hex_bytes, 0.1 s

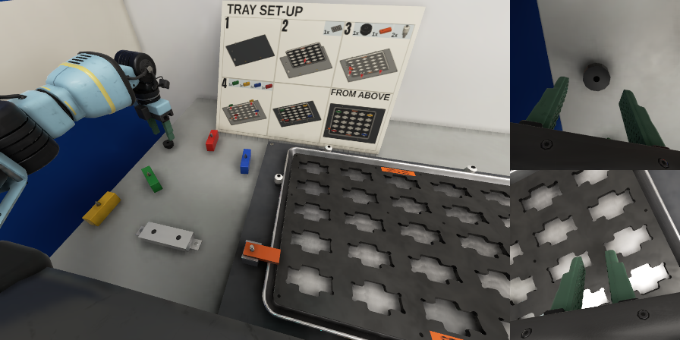R 547 292 127, 22 87 44, 90 -1 -43, 24. L -311 387 527, -1 100 -1, 88 1 -48, 59. Base. Camera 432, 0 73 68, 100 0 0

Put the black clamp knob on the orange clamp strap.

800800800800800800C7180D80586E7FE8027AE77C800800800
